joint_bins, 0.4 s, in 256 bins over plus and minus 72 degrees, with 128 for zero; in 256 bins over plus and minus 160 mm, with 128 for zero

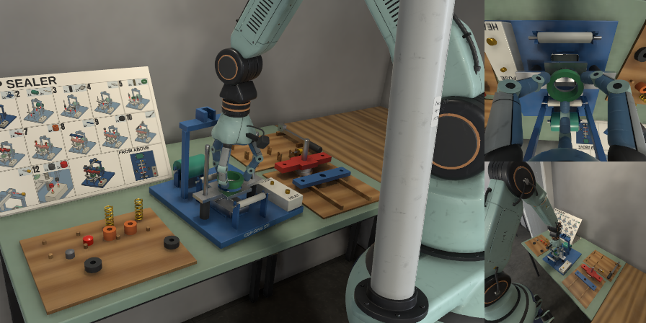R joints -13 25 118 -4 29 -48, 401 99 105, 0 0 -100, 43 90 0, 54, tips 0 -35 146, 30 17 146, -31 17 146. Torso joints 280. Base. Camera -325 650 571, 71 -57 -43, -60 -80 7

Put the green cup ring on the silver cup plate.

128 129 128 128 127 128 71 128 128 128 128 128 128 128 128 128 128 128 128 128
